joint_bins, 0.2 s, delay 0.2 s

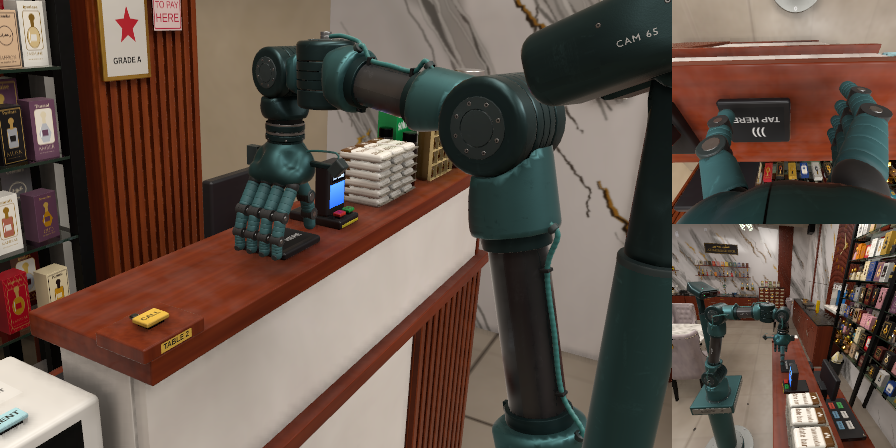R joints 13 8 84 1 88 -104, 471 -108 47, 0 0 -100, 0 100 0, 124, tips 0 -72 144, 35 70 147, 12 70 147, -12 70 147, -35 70 147. Camera -76 679 386, 47 -82 -32, -86 -51 3

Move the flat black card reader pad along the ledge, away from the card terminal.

128 129 127 129 128 127 250 128 128 128 128 128 128 128 128 128 128 128 128 128 128 128
